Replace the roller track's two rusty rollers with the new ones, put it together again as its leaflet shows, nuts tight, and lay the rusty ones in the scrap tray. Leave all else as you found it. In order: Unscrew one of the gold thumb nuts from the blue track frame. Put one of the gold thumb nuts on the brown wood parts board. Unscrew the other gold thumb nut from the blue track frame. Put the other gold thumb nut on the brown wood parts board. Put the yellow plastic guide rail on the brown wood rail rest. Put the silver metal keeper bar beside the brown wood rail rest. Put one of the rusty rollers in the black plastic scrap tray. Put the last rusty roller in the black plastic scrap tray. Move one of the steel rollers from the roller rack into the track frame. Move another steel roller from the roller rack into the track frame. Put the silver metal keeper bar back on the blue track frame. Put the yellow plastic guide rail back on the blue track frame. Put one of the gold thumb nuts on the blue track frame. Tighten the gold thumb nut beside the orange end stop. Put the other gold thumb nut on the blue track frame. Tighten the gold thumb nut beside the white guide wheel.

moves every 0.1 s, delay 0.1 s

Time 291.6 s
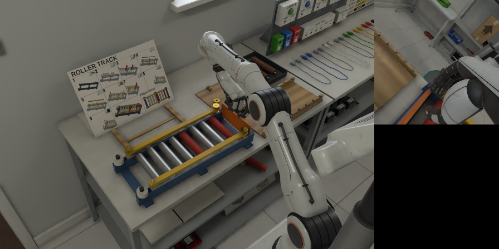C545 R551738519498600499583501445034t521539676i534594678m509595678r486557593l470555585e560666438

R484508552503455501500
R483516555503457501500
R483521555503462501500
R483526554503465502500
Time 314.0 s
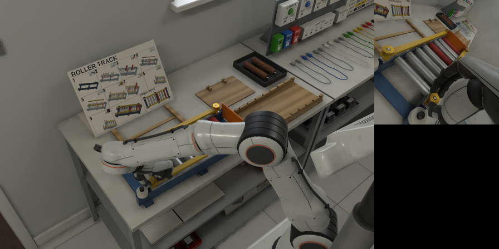C545 R472746434501600500564499577020t522548674i533590676m509589674r486557588l470557579e544638380

R502499502500501501500t502521494i499490498m499494499r500501496l500501497
R502499501500503500500t502523493i499489497m499493498r499501496l500501497
R502499501500504500500i499489497m500492498r499501496l500501497
R502500502500514500500t502524492i498488497r499501496l500501497
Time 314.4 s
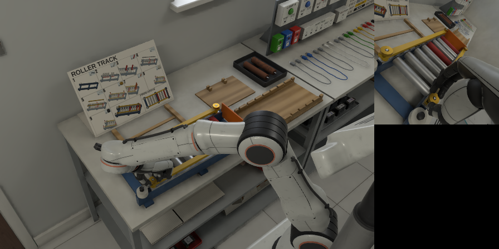C545 R472746434500600500566500575018t522548675i534589677m508587675r486558583l470558575e544638381

R503499502500533500500
R502500502500547500500r500502498l500501498
R502500501500551500500t503525491r500502499
R503500501499551500500
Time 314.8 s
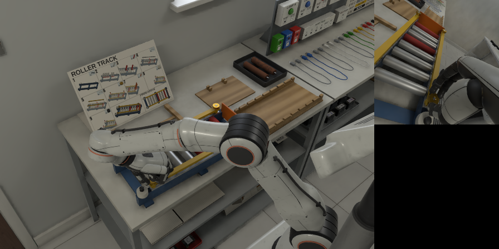C545 R471746434500600501594500534018t521548675i534588677m509587676r486559580l469559572e536644385

R503500501499551500500
R504500501499551500500
R504500501499551501500
R503500500499539501500t505526491r500501499
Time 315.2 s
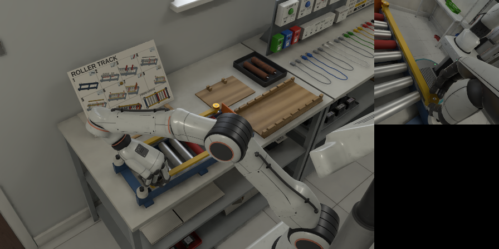C545 R471746435500600501591500458018t520547675i534587677m509587676r486560580l469559572e528655397

R503500500499518500500
hold
hold
R503500499499499501500t505519494i498492498m500495498
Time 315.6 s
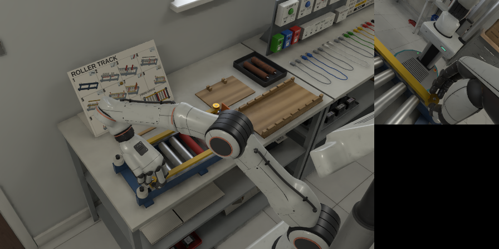C545 R471746435501600501578500437018t520547675i534587677m509587676r486561579l469559572e529656402

R503500499499498501500t501507498i499497499m500498499
R503500499500496500500t500499500i500501500m500501500
R503500499500491500500t499500500
R502500499500475500500t499500500i500501500
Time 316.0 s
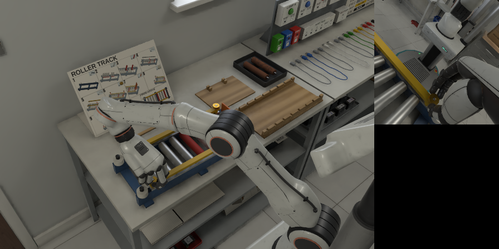C545 R472746435500600500581500441021t521545676i533588677m509587676r486561579l469559572e529656402

R502499499500459500500t500501500i500501500m500501500
R501499499501452499500t500501499
R501499500501450499500i500497499
R501499502502450500500t499503499m500499500
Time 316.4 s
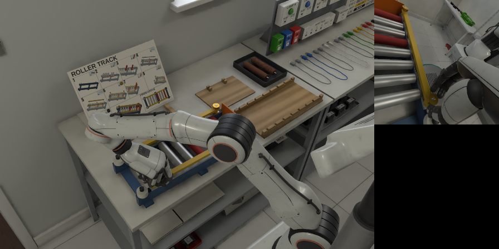C545 R472746433500600499600500496027t521543676i533595678m509589676r486561579l469559572e529652394

R500499505502448500500t500498501i502498499m500501502r500496515l501496513
R497499508503448501500t501500500i503497499m500503501r500496514
R495498510503451502500t502507499i503493499m500499500r500498508l501498507
R500499502501470500500t502518495i499491498m500494497r500501497l501501497
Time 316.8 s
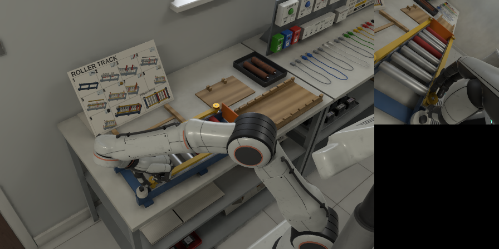C545 R472746434500600500577500564027t521543676i533593677m509590677r486557592l470555583e539642383

R501499499501490500500t503527491i499488497m500489496r500500496l501501496
R501499500501502500500t503526491r500500496l501501496
R502499501501508501500t502525492i499489497m499491497r500501496l501501497
R502499502500524501500r500501496l500501497
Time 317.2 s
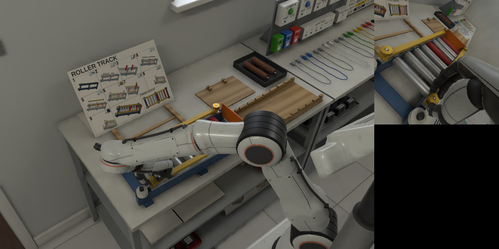C545 R472746434501600500566499575019t521547675i534589677m509586675r486557587l470557579e544638381

R502499502500541500500t503525492i498489497r499501496l500501497
R502499502500549500500r499501496l500501497
R502500501500551500500
R503500501499551500500t504526491r500501497l500501497
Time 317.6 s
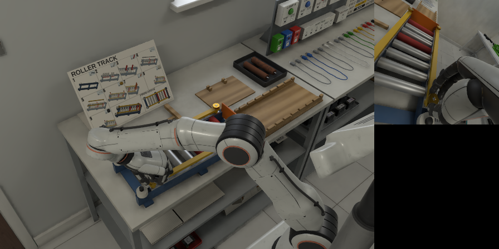C545 R471746434500600501597500525018t521547676i533588677m508585675r486558582l469558575e534646387

R503500501499552501500
R503500501499551501500r500502498
R503499501499547500500t505526491i498490497m500493498
R503499501499530500500r499502499
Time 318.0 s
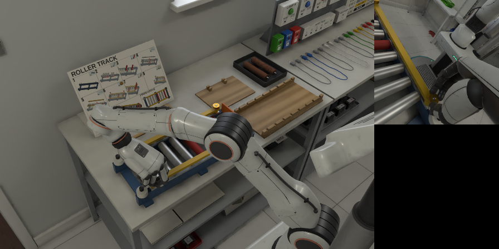C545 R471746434500600501588500452013t519549675i533586676m508582674r486560579l469559572e528655398

R504499500499512501500i499490497
Rt508525491i499490497m500493497
Rt508526491
Rt506520494i498492498m500494498
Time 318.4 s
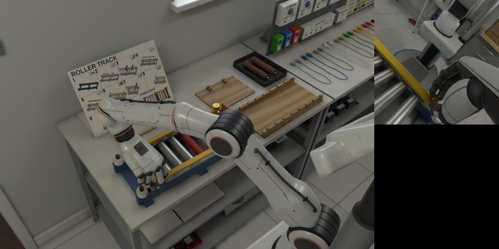C545 R471746434500600500577500437015t519548675i534586677m508583675r485561579l469559572e529656402

R504500501500499500500t502507498i499497499m500498499
R504500501500498500500t500501500i500499500m500500499
R503500501500496500500t500500499i500500499m500501500
R503500500500492499500t500502500m500499500
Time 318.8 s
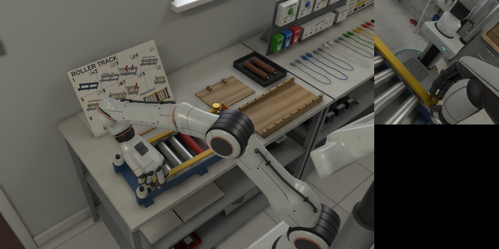C545 R471746434500600500579500439020t518545676i534587677m508584676r485561579l469559572e529656402

R502500500500481499500t501502499i500500499m500499500
R502499499500470500500t504503500i500503501m501503501r501496515l501496513
R501499499500465500500t504512497i499499500m501500500r501496512l501497510
R501499499501466499500t503521494i499494499m501495498r500499505l501499504
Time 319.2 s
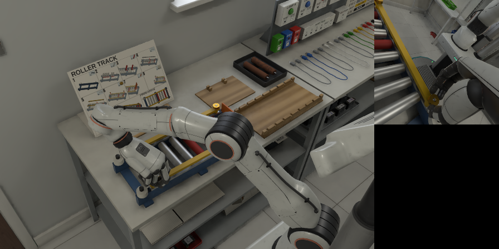C545 R472746435500600500595500468023t520543676i534589677m508586676r486558587l470556579e529655398

R501499499501479499500t503529491i498488497m500489496r500500496l501501496
R502499499t502527491r500500496
R502500500500503500500t502527491m499488496r500501496l501501497
R503500500500508500500r500501496l500501497
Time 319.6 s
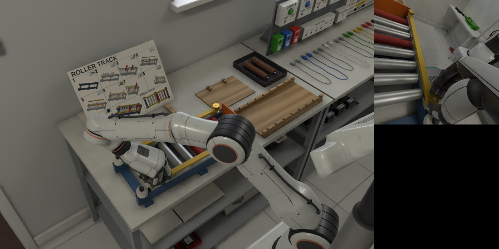C545 R471746435500600500600500493018t522547676i533587677m509586677r486557586l470556578e529652393

R503500500500519500500r500501496l500501497
R502500500500532500500t503528490m500489495r500501496l500501497
R503500499500538500500
R503500499500537500500
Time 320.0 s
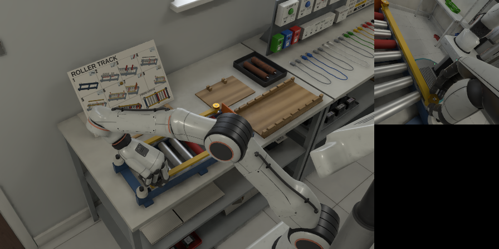C545 R471746435500600500592500461018t520547676i533587677m508585677r486559581l470558574e528655397

R502500499499524500500r499502498l500501499
hold
hold
R502500498500500501500t504521493i499493497m500491496
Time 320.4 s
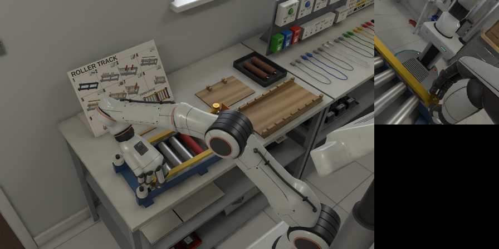C545 R471746435501600500578500437018t519547676i533586677m508585677r486560579l469559572e529657402

R502500498500499501500t501507498i500498499m500497499
R502499498500497500500t500499500i500501500m500501500r500499500
R502499498500492500500
R502500499500476500500t500500499i500502500m500502500
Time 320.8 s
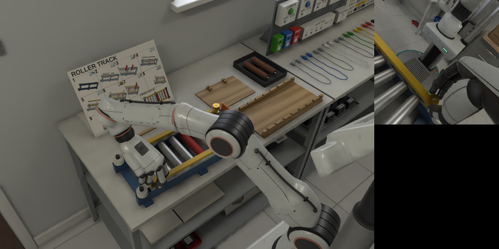C545 R472746435500600500581500441021t520544676i534587677m508586677r486560580l469559572e529656402

R501500499500460500500t500500499i500502500m500502500
R501499499500451499500t499499499i500502500m500503500
R502499500501450499500t499498500r500500502l501499502
R501499500501451499500t500498501i500501501m500502501r500500504l501498504
